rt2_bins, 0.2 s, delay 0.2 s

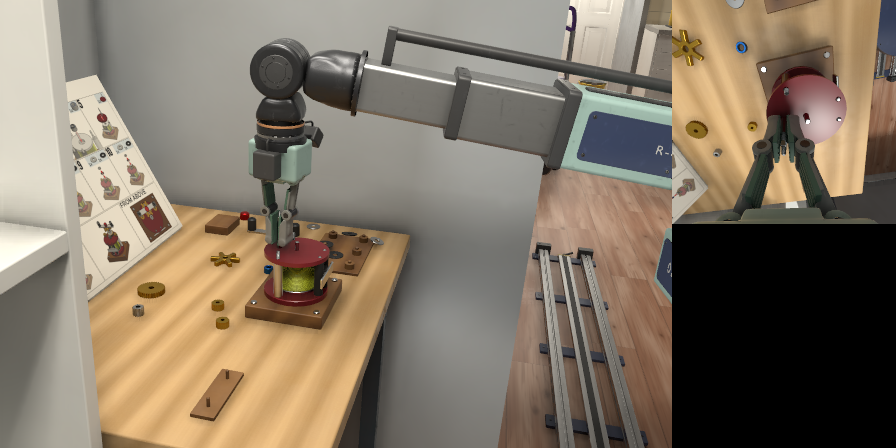R 710 -15 108, 0 -1 -100, -95 30 0, 7. Base. Camera 557 847 466, 8 -93 -36, -99 -10 4

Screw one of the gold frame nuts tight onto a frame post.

0 128 128 133 128 128 128 198 128 128 128
